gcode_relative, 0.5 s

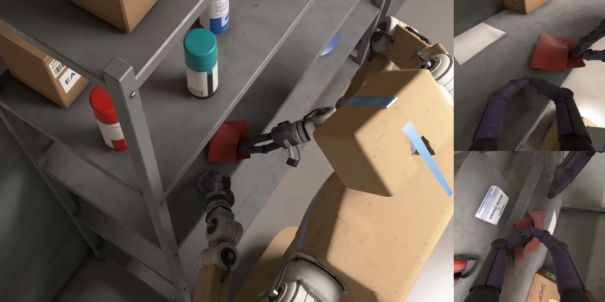R 365 -97 975, 67 56 -49, 38 32 87, 0, tips 0 -3 147, 0 8 149. L 404 19 980, 60 -58 -54, -73 -67 -9, 0, tips 0 7 145, 0 -7 145. Camera 8 523 2578, 23 -34 -91, -83 -56 0

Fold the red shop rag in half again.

T1 G91 G1 X0.1 Y-0.3 Z0.1 A0.0 B0.0 C0.0 S0.2
T1 M100 (thumb) 0.0 -1.8 1.4
T1 M100 (index) 0.0 2.1 2.0
T2 G91 G1 X45.0 Y-12.6 Z-2.3 A11.6 B1.8 C-0.4 S3.7
T2 M100 (thumb) 0.0 3.6 1.4
T2 M100 (index) 0.0 -4.3 2.6
